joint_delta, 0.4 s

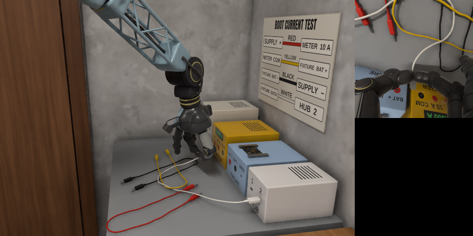R joints 3 51 16 78 -20 40 -69, 918 92 872, 23 2 -97, 3 100 3, 0, tips 0 -14 158, 30 95 176, 0 9 160, -30 95 176. Torso joints 464. Camera 390 -631 1261, 50 82 -28, 85 -52 0

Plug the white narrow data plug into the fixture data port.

R499483419542514474635500t500508495i500500500m500487492r500500500
